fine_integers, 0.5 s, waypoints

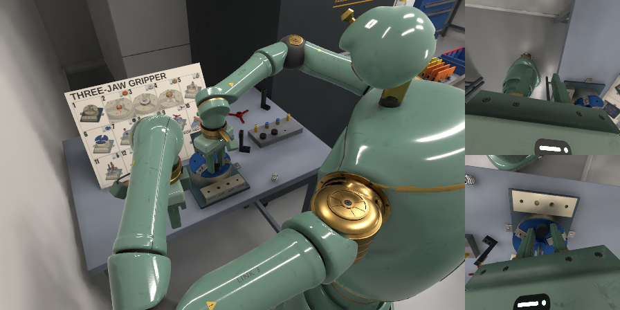R 466 82 91, 0 0 -100, 12 99 0, 31. L 399 322 169, -1 1 -100, 83 -56 -1, 38. Base. Camera 77 567 685, 42 -62 -67, -83 -56 0
46616,8203,9051,-1914,-31332,76,3107,39943,32196,16930,-27630,-14765,76,3836,0,0,0

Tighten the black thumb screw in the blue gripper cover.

46578,8198,9029,7544,-30489,75,3107,39943,32178,16939,-27628,-14764,73,3836,-4,-11,0
